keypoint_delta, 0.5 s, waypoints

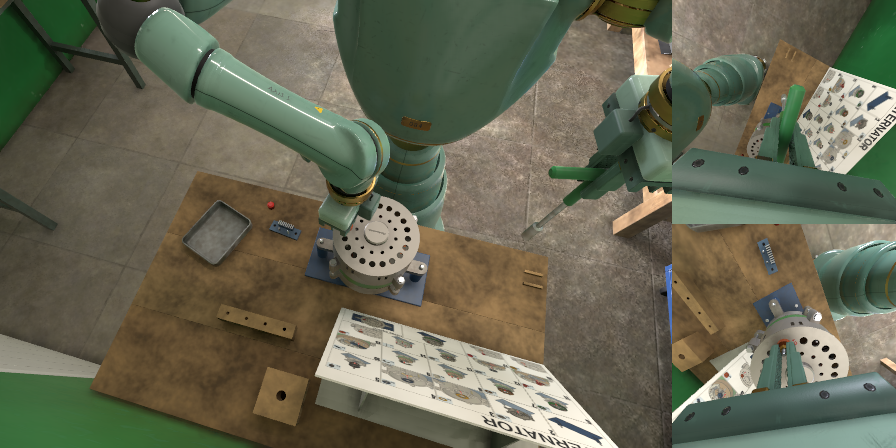R 22 606 277, 0 100 0, 48 0 88, 9. L 316 403 238, -1 100 0, -5 0 -100, 14. Base. Camera 1574, 0 91 41, 100 0 0

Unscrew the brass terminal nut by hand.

R500500500524499508475499491 L500499500501501514499501486 B500500500
